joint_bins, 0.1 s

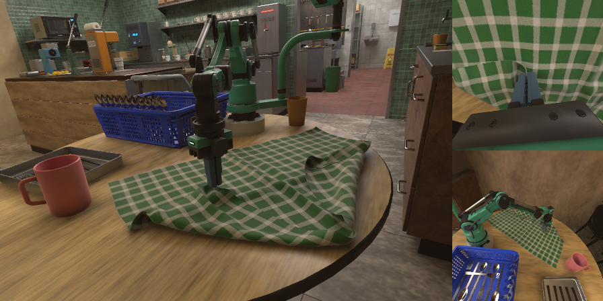R joints 24 58 116 0 89 -48, 412 -182 42, 1 -1 -100, -42 91 -1, 2. Camera 868 -243 278, -91 18 -36, 22 97 -8

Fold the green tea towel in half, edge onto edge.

128 127 123 128 128 126 14
